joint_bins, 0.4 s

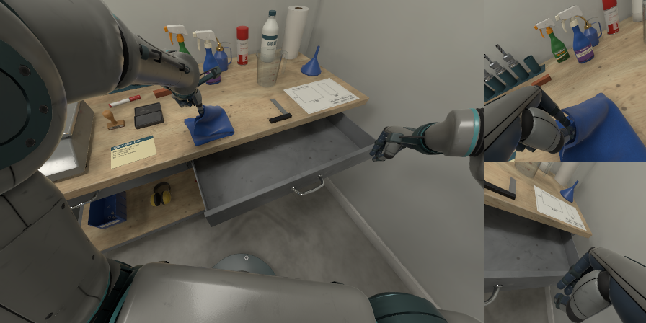R joints 151 98 52 127 41 102 -172, 457 -357 230, 0 -1 -100, 98 -18 0, 5, tips 15 38 122, 21 58 122, 4 58 123, -12 58 120, -27 60 108. L joints 167 -12 -3 109 -2 -26 58, 584 201 255, 13 -16 -98, -81 -59 -1, 0, tips 17 -46 122, 16 -61 122, 6 -34 72, -8 -28 64, -17 -31 56. Torso joints 710. Camera 122 7 610, 58 6 -81, 10 -100 0

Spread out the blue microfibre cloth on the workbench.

128 128 128 128 128 128 128 14 128 128 128 128 128 128 128 128 128 128 128 128 128 128 128 133 122 142 111 130 101 151 0 128 128 128 128 128 128 128 128 128 128 128 128 128 128 128 128
